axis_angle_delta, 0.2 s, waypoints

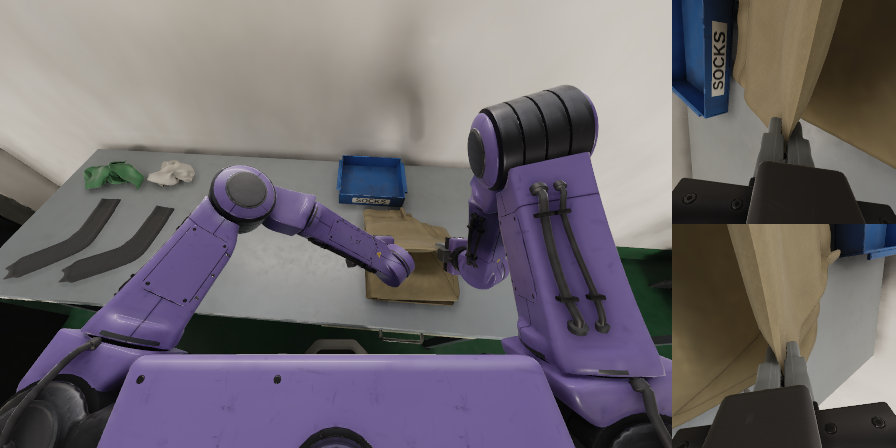R 437 -330 908, 63 -2 -78, 78 -1 63, 7. L 442 -128 909, 63 -1 -78, -78 2 -63, 7. Base. Head 0 57. Camera 120 0 1540, 54 0 -84, 0 -100 0

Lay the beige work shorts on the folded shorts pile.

right position: -2.9 0.0 -1.8; rotation: 0.27 0.96 -0.02 1.9; gripper: 0.7
left position: -2.7 -0.1 -1.7; rotation: 0.06 1.00 0.05 1.0; gripper: 0.5
base: 0.0 0.0 0.1
